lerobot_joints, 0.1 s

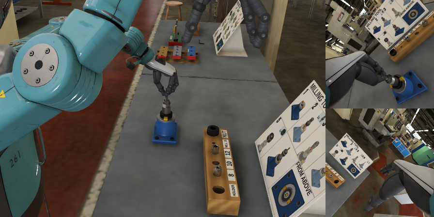R joints 126 2 -43 43 48 -113 29, 564 -104 529, 0 0 -100, 100 0 0, 96, tips 15 -12 123, 21 106 124, 4 106 125. L joints 108 84 -98 117 63 -60 39, 495 409 177, 9 8 -99, -100 0 -9, 0, tips 14 -41 124, 22 -47 124, 5 -58 126. Torso joints 306. Base. Camera 450 -661 691, 3 88 -48, 100 -2 3
{"right_j1.pos": 125.9, "right_j2.pos": 1.6, "right_j3.pos": -43.3, "right_j4.pos": 43.3, "right_j5.pos": 47.6, "right_j6.pos": -112.7, "right_j7.pos": 29.1, "right_grip.pos": 100, "right_thumb_x.pos": 15.0, "right_thumb_y.pos": -12.0, "right_thumb_z.pos": 123.1, "right_index_x.pos": 21.2, "right_index_y.pos": 105.6, "right_index_z.pos": 124.3, "right_middle_x.pos": 4.0, "right_middle_y.pos": 106.3, "right_middle_z.pos": 125.3, "left_j1.pos": 107.9, "left_j2.pos": 84.1, "left_j3.pos": -97.8, "left_j4.pos": 117.3, "left_j5.pos": 63.4, "left_j6.pos": -59.8, "left_j7.pos": 39.2, "left_grip.pos": 0, "left_thumb_x.pos": 13.9, "left_thumb_y.pos": -40.5, "left_thumb_z.pos": 123.6, "left_index_x.pos": 21.7, "left_index_y.pos": -47.2, "left_index_z.pos": 124.3, "left_middle_x.pos": 4.5, "left_middle_y.pos": -57.7, "left_middle_z.pos": 126.0, "t1.pos": 306.0, "forward.pos": 0.0, "left.pos": 0.0, "turn_left.pos": 0.0}

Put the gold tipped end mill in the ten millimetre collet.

{"right_j1.pos": 125.9, "right_j2.pos": 1.6, "right_j3.pos": -43.3, "right_j4.pos": 43.3, "right_j5.pos": 47.6, "right_j6.pos": -112.7, "right_j7.pos": 29.1, "right_grip.pos": 100, "right_thumb_x.pos": 15.0, "right_thumb_y.pos": -12.0, "right_thumb_z.pos": 123.1, "right_index_x.pos": 21.2, "right_index_y.pos": 105.6, "right_index_z.pos": 124.3, "right_middle_x.pos": 4.0, "right_middle_y.pos": 106.3, "right_middle_z.pos": 125.3, "left_j1.pos": 107.3, "left_j2.pos": 84.3, "left_j3.pos": -98.1, "left_j4.pos": 117.4, "left_j5.pos": 62.7, "left_j6.pos": -59.0, "left_j7.pos": 39.6, "left_grip.pos": 0, "left_thumb_x.pos": 16.3, "left_thumb_y.pos": -53.6, "left_thumb_z.pos": 118.6, "left_index_x.pos": 20.5, "left_index_y.pos": -41.3, "left_index_z.pos": 121.7, "left_middle_x.pos": 4.9, "left_middle_y.pos": -49.8, "left_middle_z.pos": 122.3, "t1.pos": 306.0, "forward.pos": 0.0, "left.pos": 0.0, "turn_left.pos": 0.0}
